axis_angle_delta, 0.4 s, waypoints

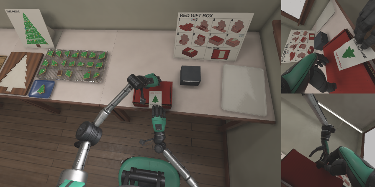R 521 -39 898, 94 15 -31, 30 5 95, 0, tips 15 42 124, 21 54 125, 4 54 125, -12 49 122, -28 51 109. L 660 3 907, 27 24 -93, -38 92 13, 70, tips 15 -5 124, 21 -90 125, 4 -89 125, -12 -90 122, -28 -91 109. Base. Camera 267 -93 1764, 36 16 -92, 13 -98 -12

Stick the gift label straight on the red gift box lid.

right position: 0.4 -0.1 0.9; rotation: 0.76 -0.12 -0.63 0.1; thumb: 0.1 0.7 -0.2; index: 0.0 -0.3 -0.1; middle: 0.0 -0.1 -0.1; ring: 0.0 -0.2 -0.1; little: 0.0 0.0 0.0
left position: 0.0 0.0 -0.1; rotation: 0.91 0.41 -0.08 0.2; gripper: 7.1; thumb: 0.0 0.0 0.0; index: 0.0 -0.1 0.0; middle: 0.0 0.0 0.0; ring: 0.0 0.0 0.0; little: 0.0 0.0 0.0
